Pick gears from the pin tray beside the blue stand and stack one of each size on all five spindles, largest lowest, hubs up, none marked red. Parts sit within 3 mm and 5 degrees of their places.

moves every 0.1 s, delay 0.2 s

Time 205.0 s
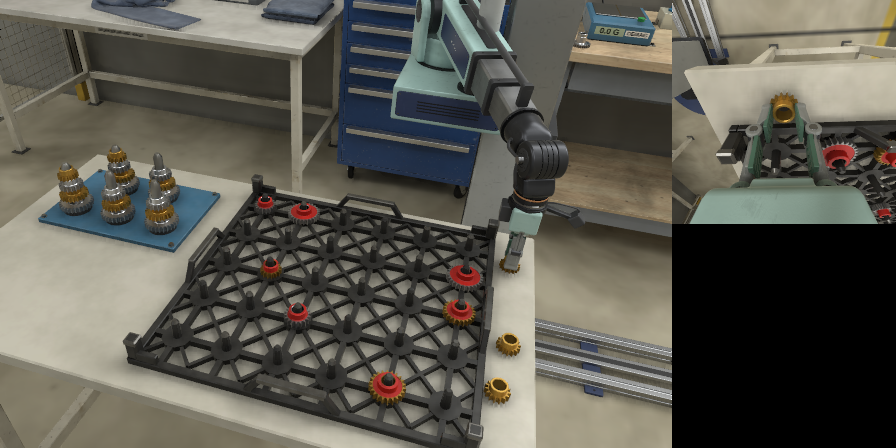C537 R597672467504600494469496405028e596613489

R500463500
R500458500
R500461500
R500473500
R500485500
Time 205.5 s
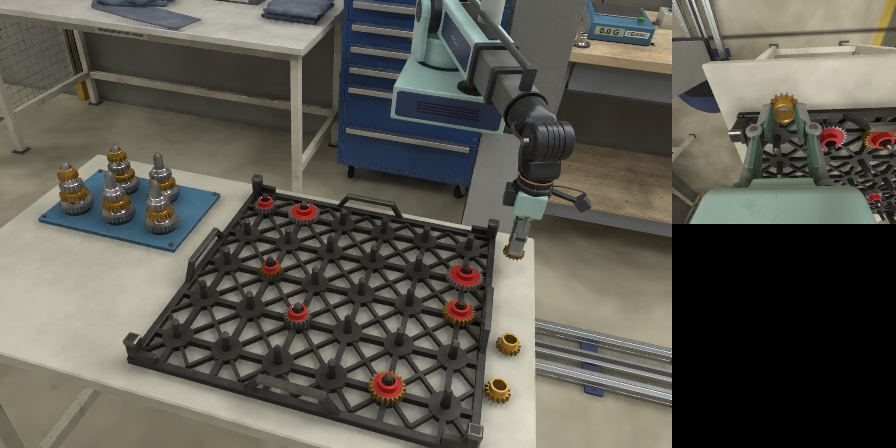C537 R597659467504600494469496405028e596603489

hold
hold
hold
hold
R494499501
R486498502
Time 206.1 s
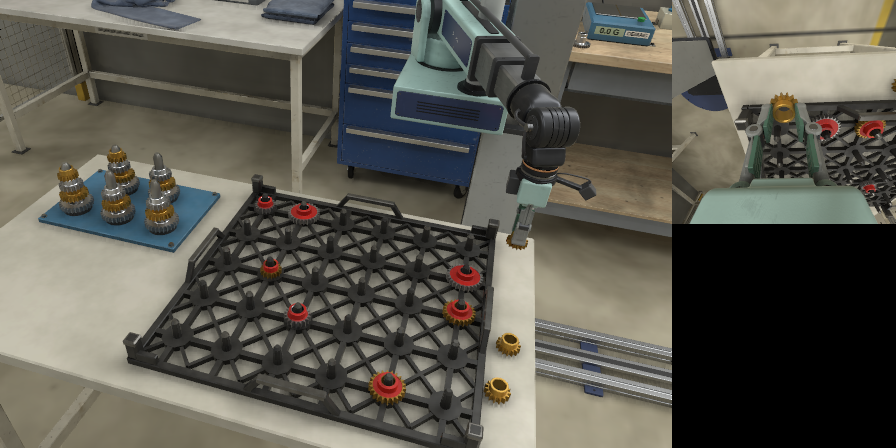C537 R597656467503600494469496405028e596600489

R470496505
R455494507
R441492509
R432490511
R427489511
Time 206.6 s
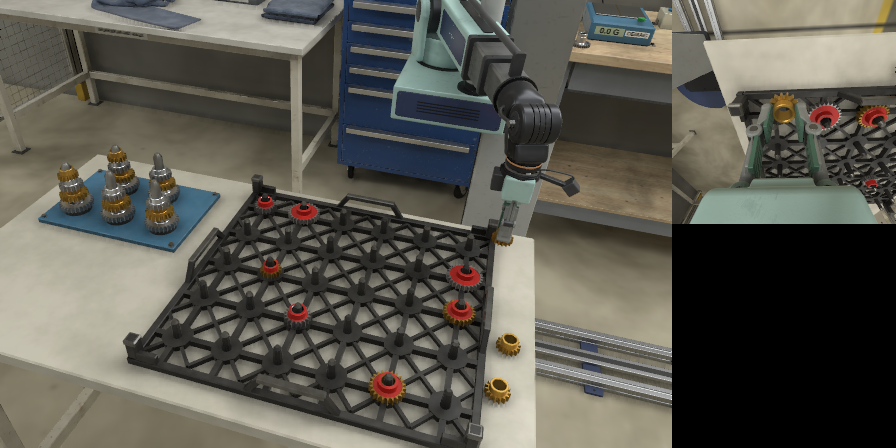C537 R582655469504600494469496405028e586599491

R425489511
R424489511
R424489511
R423489511
R423489512
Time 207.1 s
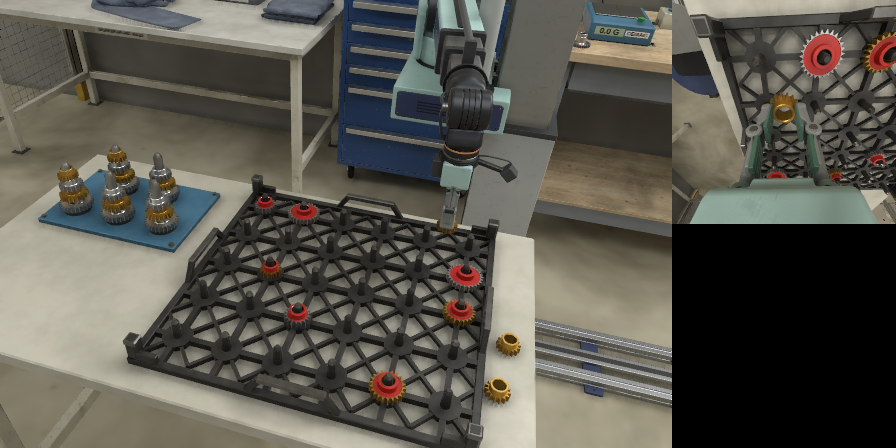C537 R553650474504600494469496405028e561595495

R423490512
R424490511
R424489511
R424489511
R423489511
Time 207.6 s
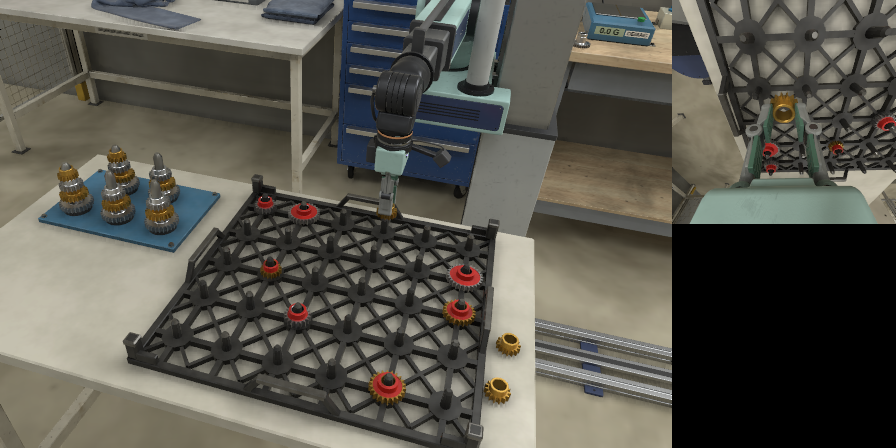C537 R523646478504600494469496405028e536592498

R423489512
R423489511
R423488512
R423488511
R423489511
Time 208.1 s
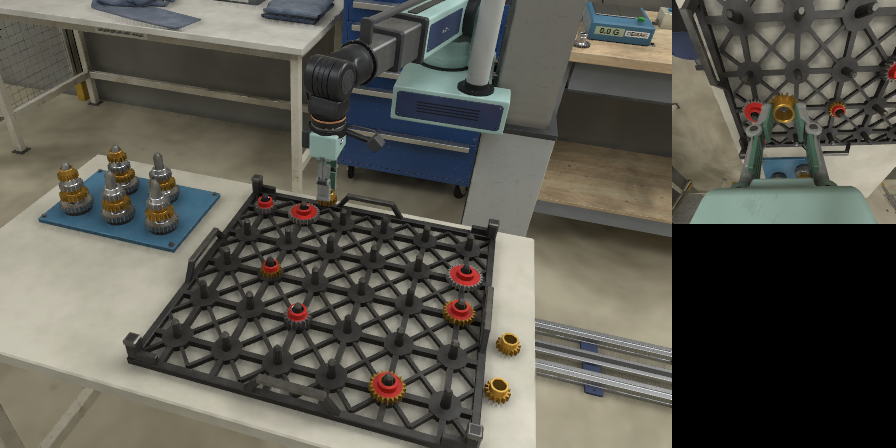C537 R492642482504600494469496405028e510588501

R424489511
R424490512
R423489512
R422489512
R422489512
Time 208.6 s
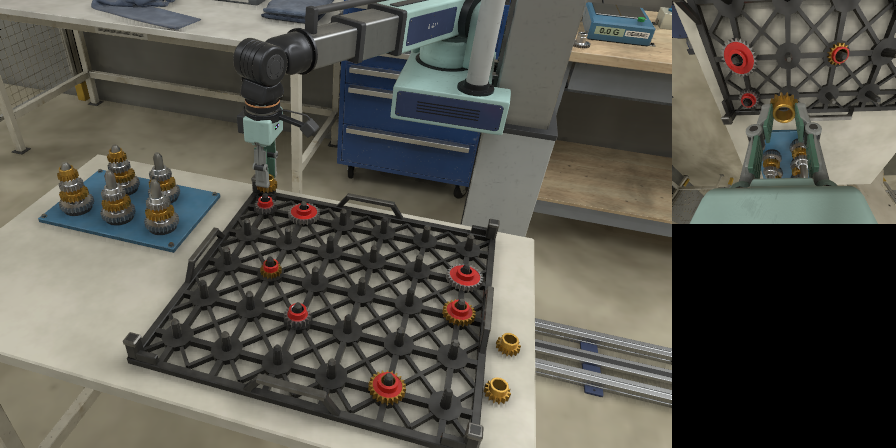C537 R465638486504600494469496405028e483584502

R423489512
R423489512
R423490511
R423493511
R423496512
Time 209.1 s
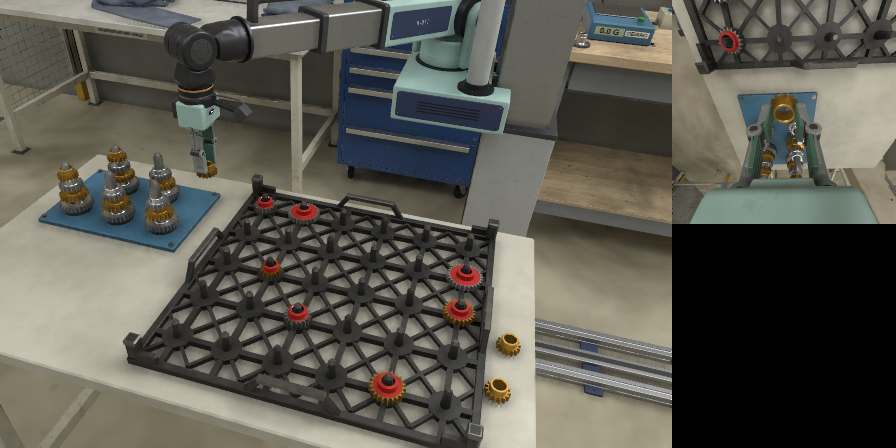C537 R435634491504600494469496405028e455581505

R423498512
R424499511
R425501511
R429504510
R442510509
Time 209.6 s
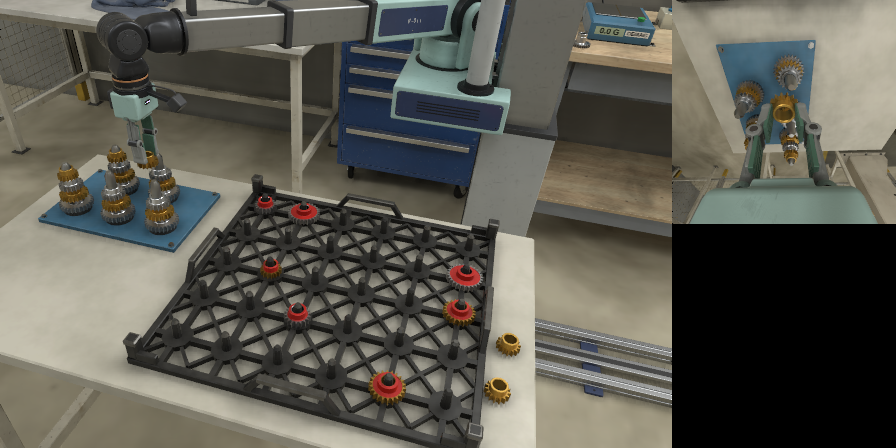C537 R404633495504600494469496405028e426580507

R458517507
R476520504
R488521502
R496520500
R499519500
